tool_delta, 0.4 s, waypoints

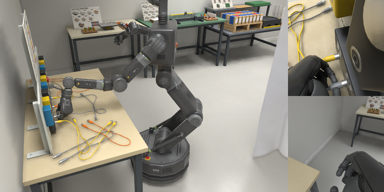R -252 644 2092, -48 83 -28, -50 0 87, 12, tips 17 28 106, 17 66 108, 6 44 74, -10 40 66, -21 39 60. L -534 833 1267, -56 82 11, -42 -40 82, 2, tips 17 -34 106, 18 -57 109, 7 -45 63, -10 -43 56, -22 -42 51. Base. Camera 880, -1 48 88, 100 2 0

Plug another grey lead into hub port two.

R501500501500500501501t500500500i500500500m500500500r500500499l500500500 L500499499500501500498t505483490i504517489m500500500r500500500l501500500 B500500500
